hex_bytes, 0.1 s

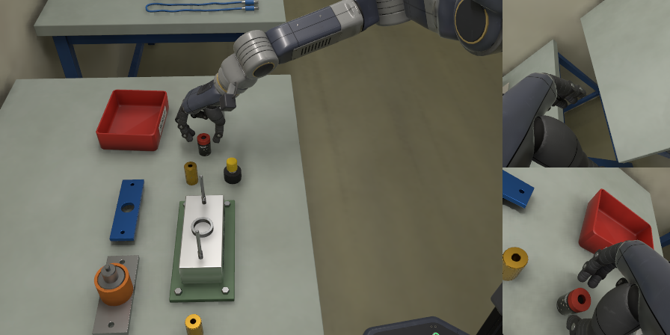R -108 711 796, 0 100 0, -97 0 23, 42, tips 15 19 124, 24 75 126, 6 76 125, -10 40 66, -21 39 60. L 115 484 79, 0 100 0, 98 0 18, 96, tips 15 12 123, 21 -106 124, 4 -106 125, -13 -107 122, -28 -104 102. Base. Camera 760, -1 71 70, 100 1 0

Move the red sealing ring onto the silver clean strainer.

800800800800800800913800800800800800800800800800800800800800800800800800800800800800000800800800800800800800800800800800800800800800800800800
